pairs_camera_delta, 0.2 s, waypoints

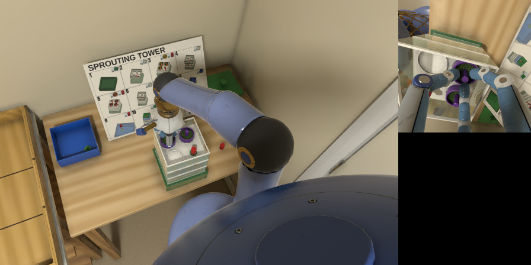R -98 12 977, -8 50 86, -11 -87 49, 20, tips 0 -18 147, 16 9 147, -15 9 147. Base. Camera 1047, 9 -49 -86

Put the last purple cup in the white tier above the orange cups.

position x=+12 y=-12 z=-16 grip=+1 thumb thumb_x=+0 thumb_y=+0 thumb_z=+0 index index_x=+0 index_y=+0 index_z=+0 middle middle_x=+0 middle_y=+0 middle_z=+0 | base forward=+0 left=+0 turn_left=+0.0
